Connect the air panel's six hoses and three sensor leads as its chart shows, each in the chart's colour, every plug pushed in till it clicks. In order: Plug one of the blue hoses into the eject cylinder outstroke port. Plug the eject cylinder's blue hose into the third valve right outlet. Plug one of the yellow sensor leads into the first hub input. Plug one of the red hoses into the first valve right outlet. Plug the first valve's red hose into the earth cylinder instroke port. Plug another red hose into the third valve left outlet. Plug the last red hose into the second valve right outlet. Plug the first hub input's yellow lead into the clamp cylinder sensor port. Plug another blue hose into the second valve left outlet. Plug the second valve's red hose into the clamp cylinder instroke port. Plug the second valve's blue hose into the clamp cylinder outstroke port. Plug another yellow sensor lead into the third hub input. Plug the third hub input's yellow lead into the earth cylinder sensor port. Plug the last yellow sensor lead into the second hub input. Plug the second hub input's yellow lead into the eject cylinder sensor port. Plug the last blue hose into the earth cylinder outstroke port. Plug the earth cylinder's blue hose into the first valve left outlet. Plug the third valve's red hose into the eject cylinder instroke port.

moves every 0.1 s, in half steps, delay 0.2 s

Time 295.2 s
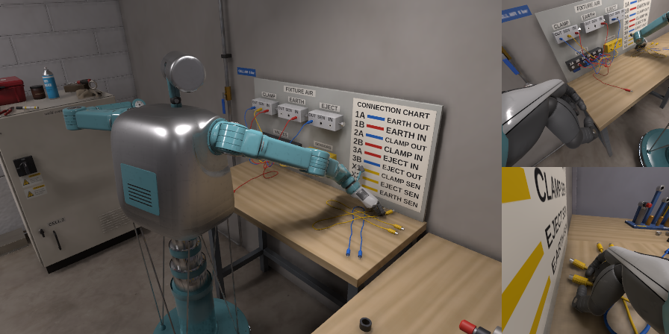C525 R618704557555582516528500404012t517528606i518567608m506544575e546630526 L392646646521591463413500450008t518470607i518437608m506457574e309599605

R505504502
R506504504
hold
hold
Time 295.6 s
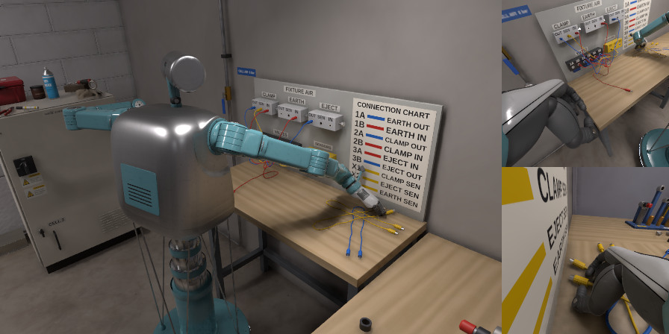C525 R619704557555582516528500404013t518527606i518567608m506544575e545631527 L392646646521591463413500450008t518470607i518437608m506457574e309599605

Ri499500501
hold
hold
Rt500503500i500496500
